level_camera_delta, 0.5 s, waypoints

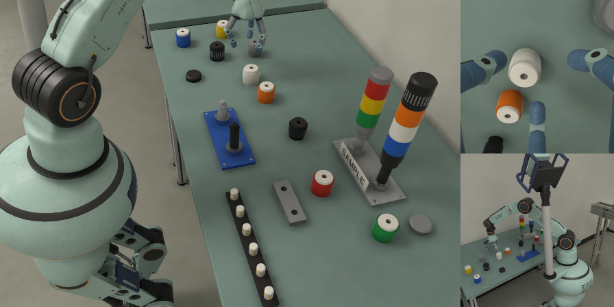R 58 688 1113, 0 100 0, 96 1 29, 63, tips 0 -40 146, 34 20 147, -35 20 146. Base. Camera 804, 1 73 69, 100 -1 0

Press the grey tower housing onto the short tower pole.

R532522595500414500501i501500500m500501500 B500500500
